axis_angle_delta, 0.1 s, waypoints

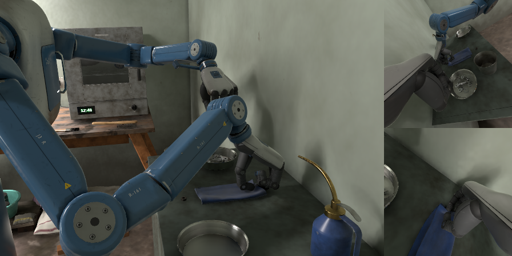R 745 -234 0, -11 1 -99, 99 -3 -11, 0, tips 25 51 154, 27 74 156, 9 62 104, -14 57 93, -30 56 83. L 690 27 146, 1 -6 -100, -20 98 -6, 0, tips 30 -62 114, 25 -67 176, 8 -62 105, -14 -57 94, -32 -55 85. Camera 406 -1038 471, 18 94 -30, 98 -19 -2

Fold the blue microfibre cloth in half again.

right position: -0.5 0.1 1.5; rotation: -0.89 0.24 0.39 0.1; thumb: 0.3 2.0 -0.9; index: 0.4 -1.8 -1.2; middle: 0.0 0.0 -0.4; ring: 0.0 0.0 -0.4; little: 0.1 0.1 -0.3
left position: 0.0 0.0 -0.1; rotation: 0.75 0.65 -0.07 0.3; thumb: 0.1 -0.1 0.1; index: 0.0 -0.2 0.1; middle: 0.0 0.0 0.0; ring: 0.0 0.0 0.0; little: 0.1 -0.1 0.0
